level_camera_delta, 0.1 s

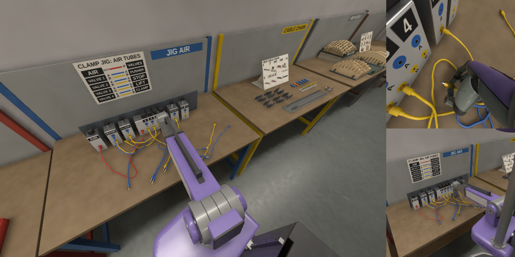R -225 801 693, -58 82 0, 75 52 41, 0, tips 16 36 104, 20 58 104, 7 33 70, -8 29 64, -17 31 56. Base. Camera 838, 0 73 68, 100 0 0

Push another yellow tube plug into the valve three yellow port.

R487508517500499501500t503515490i502485489m500500500r500500499l501500501 B500500500
